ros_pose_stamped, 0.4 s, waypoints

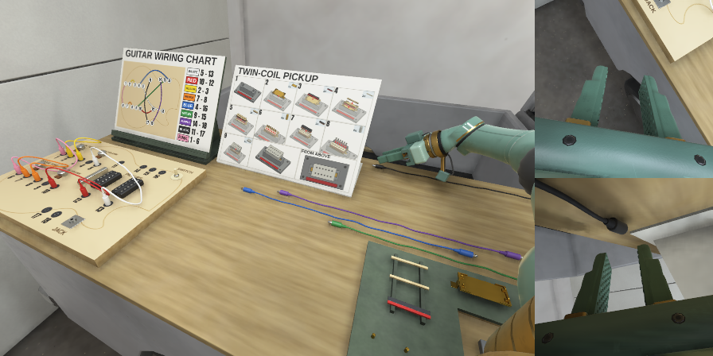R 490 -745 41, 81 14 -57, -18 98 0, 27. L 560 152 216, 59 -17 -79, -27 -96 0, 32. Base. Head -38 34. Camera 174 -55 422, 65 -51 -56, -62 -79 0
right_pose: {position: {x: 0.4905, y: -0.7455, z: 0.0413}, orientation: {x: -0.080, y: 0.883, z: 0.040, w: 0.460}}
right_gripper: {position: 0.0271}
left_pose: {position: {x: 0.5603, y: 0.1524, z: 0.2161}, orientation: {x: 0.938, y: -0.127, z: 0.319, w: 0.045}}
left_gripper: {position: 0.0322}
base: {forward: 0.0000, left: 0.0000, turn_left: 0.000}
head: {pan: -0.664, tilt: 0.594}

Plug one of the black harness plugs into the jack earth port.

right_pose: {position: {x: 0.4925, y: -0.7471, z: 0.0130}, orientation: {x: -0.079, y: 0.885, z: 0.042, w: 0.457}}
left_pose: {position: {x: 0.5602, y: 0.1526, z: 0.2162}, orientation: {x: 0.938, y: -0.127, z: 0.319, w: 0.045}}
head: {pan: -0.662, tilt: 0.594}
